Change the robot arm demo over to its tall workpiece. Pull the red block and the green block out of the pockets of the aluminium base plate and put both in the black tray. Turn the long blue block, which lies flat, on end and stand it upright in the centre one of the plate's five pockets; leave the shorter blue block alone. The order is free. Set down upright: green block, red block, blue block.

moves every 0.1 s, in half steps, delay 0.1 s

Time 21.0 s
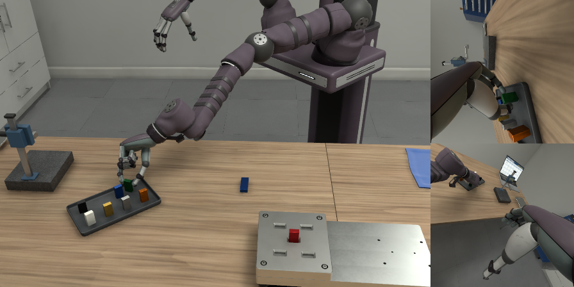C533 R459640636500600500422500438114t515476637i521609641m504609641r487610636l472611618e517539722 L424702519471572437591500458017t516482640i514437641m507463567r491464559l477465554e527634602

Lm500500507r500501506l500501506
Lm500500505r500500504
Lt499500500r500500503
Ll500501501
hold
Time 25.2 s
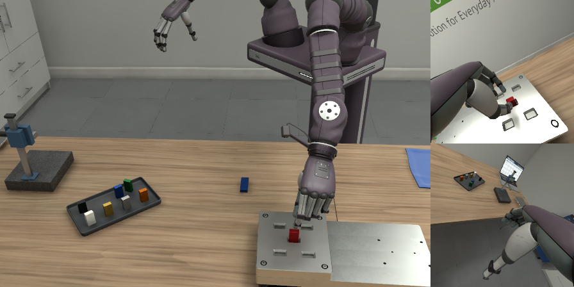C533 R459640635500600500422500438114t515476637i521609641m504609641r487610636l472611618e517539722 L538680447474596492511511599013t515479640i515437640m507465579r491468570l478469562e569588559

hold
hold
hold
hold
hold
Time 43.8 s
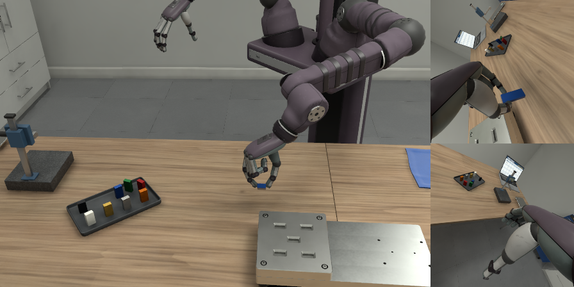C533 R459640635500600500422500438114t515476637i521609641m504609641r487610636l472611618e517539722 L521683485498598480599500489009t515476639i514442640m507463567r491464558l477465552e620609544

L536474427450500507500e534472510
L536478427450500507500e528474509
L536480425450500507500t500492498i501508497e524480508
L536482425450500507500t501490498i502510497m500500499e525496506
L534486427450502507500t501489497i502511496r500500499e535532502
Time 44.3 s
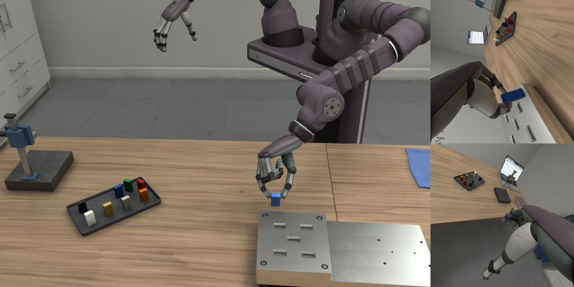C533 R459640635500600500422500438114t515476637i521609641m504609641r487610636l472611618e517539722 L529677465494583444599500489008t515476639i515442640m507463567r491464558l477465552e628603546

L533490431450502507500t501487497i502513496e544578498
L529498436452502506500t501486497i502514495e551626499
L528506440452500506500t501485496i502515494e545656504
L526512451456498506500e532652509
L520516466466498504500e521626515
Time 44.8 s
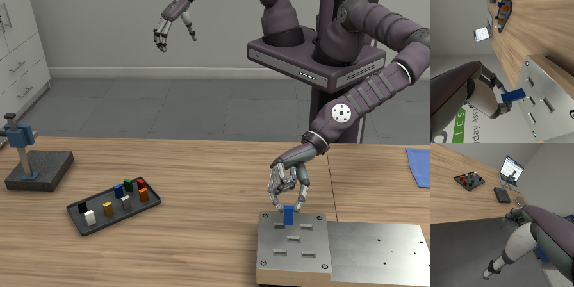C533 R459640635500600500422500438114t515476637i521609641m504609641r487610636l472611618e517539722 L534676452490562422599500488008t515475639i515443641m507463566r491464557l477465552e635618546

L513514481476498502500e511592514
L507510493t500488497i501512495
L504506497492500501500t500493498i501508497l500499499
Lt500494499i501506498
Li501506498l499500500e499524504
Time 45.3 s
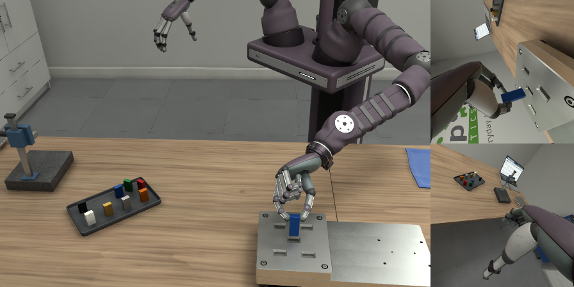C533 R459640635500600500422500438114t515476637i521609641m504609641r487610636l472611618e517539722 L536678448490551414599500488008t515476639i515443640m507463566r491464557l477464552e638635549

L500498502498500500500m500500501r500500501l500501501
hold
hold
hold
hold
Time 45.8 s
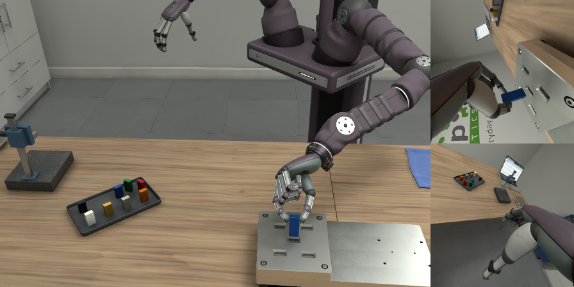C533 R459640635500600500422500438114t515476637i521609641m504609641r487610636l472611618e517539722 L536679448490550414599500488009t515476639i515442641m507463567r491464558l477465552e638639549

L500506502500496502500
L500516502500494502500
L500524502502494502500
L500522502
L500520502
L500518502
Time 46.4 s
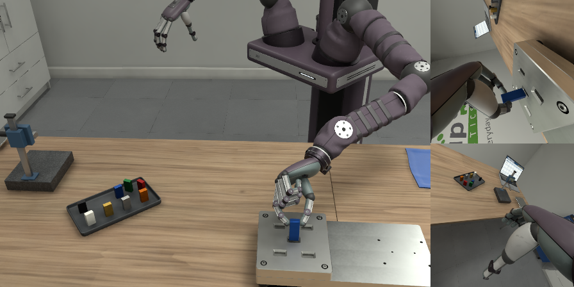C533 R459640635500600500422500438114t515476637i521609641m504609641r487610636l472611618e517539722 L536682448492551414600501491009t515476639i515442641m507463567r491464558l477465552e637643550

L500512502
hold
hold
hold
Lt501495499i500504499
Lt500498500i500501500
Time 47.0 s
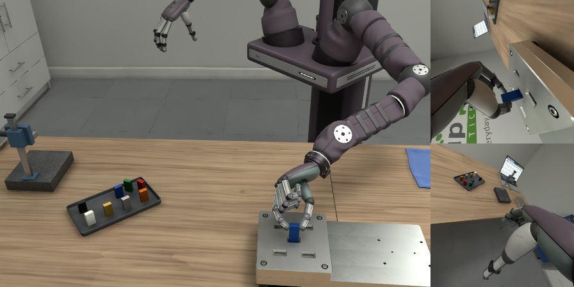C533 R459640635500600500422500438114t515476637i521609641m504609641r487610636l472611618e517539722 L536685448492551414600501491009t515476639i515442640m507463567r491464558l477465552e636645551

Lt500501500i500499500
Lt500503500i500497500
Lt500505500i500495500
Lt500508500i500491500m500502506r500502505l500502504
Lt500505500i500494500m500501507r500502506l500502505
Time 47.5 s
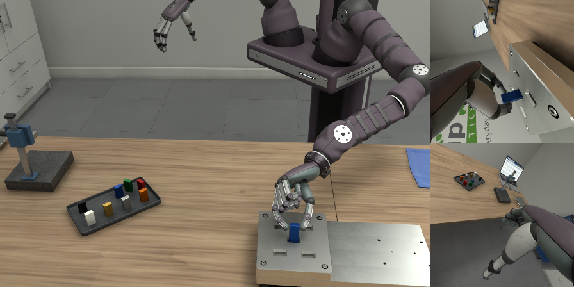C533 R459640635500600500422500438114t515476637i521609641m504609641r487610636l472611618e517539722 L536685448492551414600501491015t515480640i515438641m507463567r491464558l477465553e636645551

Lm500501507r500502507l500502506
Lm500500507r500502506l500501506
Lm500501506r500502505
L501494504t500505500i500495500r500501504l501501503
L501476504t500509500i500490500m500500502
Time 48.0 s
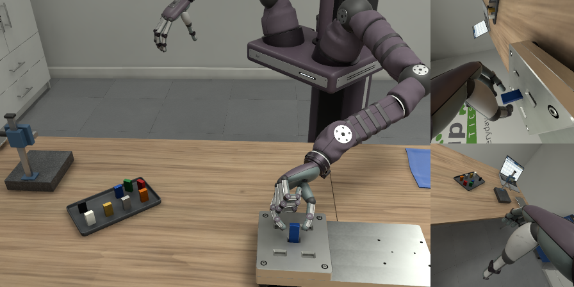C533 R459640635500600500422500438114t515476637i521609641m504609641r487610636l472611618e517539722 L536685448492551414600501491020t515484640i515433641m507465578r491468568l477468561e636645551

L501454508
L502426524
L506408546
L507394564
L506392572
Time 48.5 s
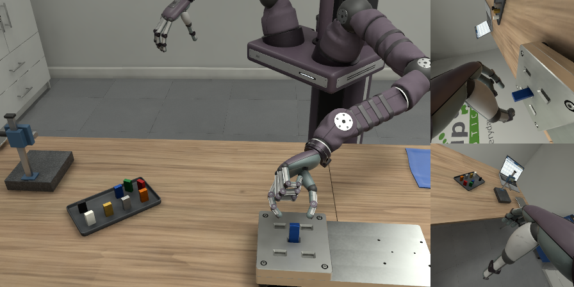C533 R459640635500600500422500438114t515476637i521609641m504609641r487610636l472611618e517539722 L537673452492551414600501491034t515493640i515423641m506465580r491468570l478468562e642637551

L505408564
L505430550
L503458530
L503480516
hold
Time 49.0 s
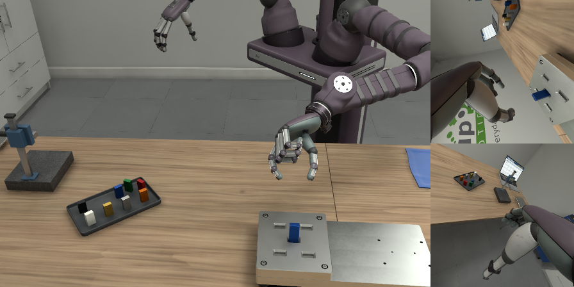C533 R459640635500600500422500438114t515476637i521609641m504609641r487610636l472611618e517539722 L538658462492551414600501491034t515493640i515423641m506465580r491468570l478468562e648629552

hold
hold
hold
hold
hold
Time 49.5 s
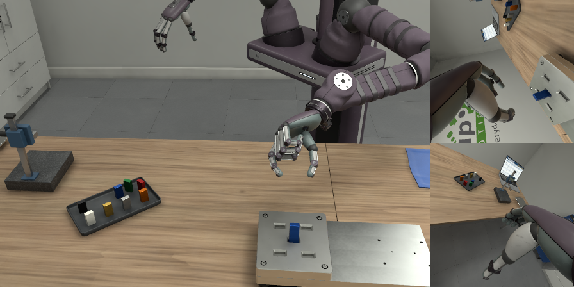C533 R459640635500600500422500438114t515476637i521609641m504609641r487610636l472611618e517539722 L538658463492551414600501491034t515493640i515423641m506465580r491468570l478468562e648628552

hold
hold
hold
hold
hold
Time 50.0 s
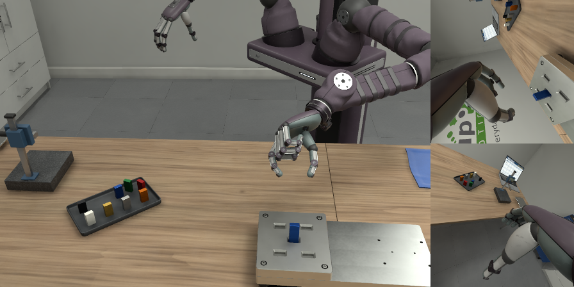C533 R459640635500600500422500438114t515476637i521609641m504609641r487610636l472611618e517539722 L538658463492551414600501491034t515493640i515423641m506465580r491468570l478468562e648628552

done
